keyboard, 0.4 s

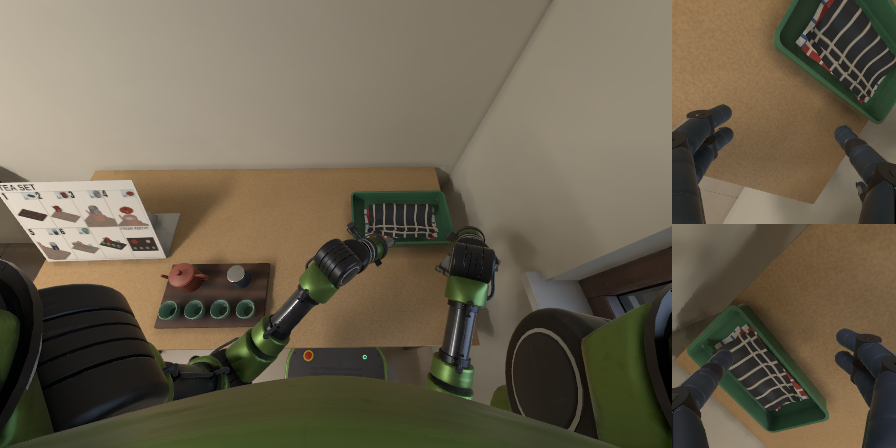R 332 703 294, 10 97 22, -52 24 -82, 96, tips 0 -57 146, 12 56 147, -12 56 147. L 103 694 283, 18 95 27, 85 -29 45, 96, tips 0 57 146, 12 -56 147, -12 -56 147. Base. Camera 1655, 0 87 48, 100 0 0

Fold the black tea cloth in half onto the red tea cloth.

R> d1 r1 s1 z4 L> r1 s1 z4
